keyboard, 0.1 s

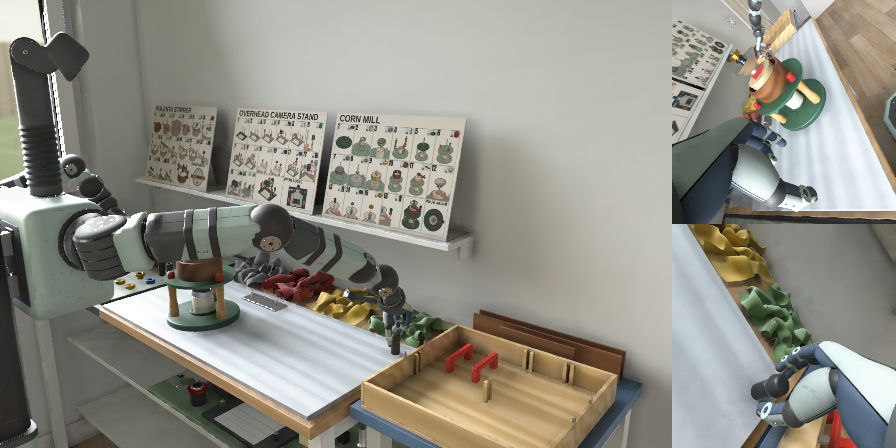R 134 602 1248, 0 100 0, 51 0 86, 42, tips 12 13 105, 20 66 105, 5 68 105, -8 34 55. L -618 474 1585, -1 100 1, -97 -1 23, 40, tips 13 -3 104, 13 -75 106, 5 -36 62, -8 -34 55. Base. Camera 657, 0 25 97, 100 1 0

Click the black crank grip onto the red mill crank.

R> f3 x1 thumb 0 -3 0 ring 0 0 1 L> x1
